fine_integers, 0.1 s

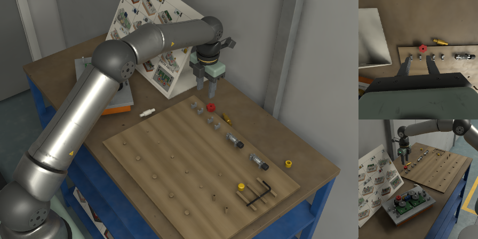R 686 129 94, 0 0 -100, 6 -100 0, 42. Base. Camera -39 -680 1040, 43 56 -71, 80 -61 0
68575,12876,9387,31384,960,-45,4189,0,0,0

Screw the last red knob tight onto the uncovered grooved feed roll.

69672,11302,8397,31301,2460,-55,4190,1,-5,0
